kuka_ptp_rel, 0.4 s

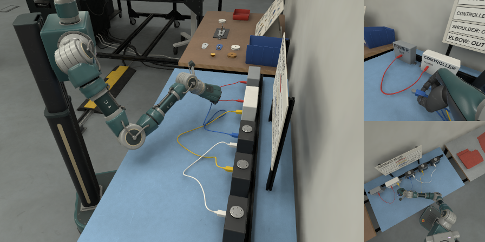R joints 24 22 -28 104 18 -66 58, 601 -54 75, 18 45 -87, 96 -26 6, 3, tips 16 33 124, 16 56 125, 7 45 62, -10 43 56, -22 42 51. Torso joints 707. Base. Camera 259 -1130 845, 14 77 -63, 98 -20 -3

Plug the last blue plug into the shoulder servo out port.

PTP_REL {A1 -2.60, A2 1.39, A3 4.63, A4 2.86, A5 3.43, A6 -0.89, A7 3.25}
GRIP(0.0)
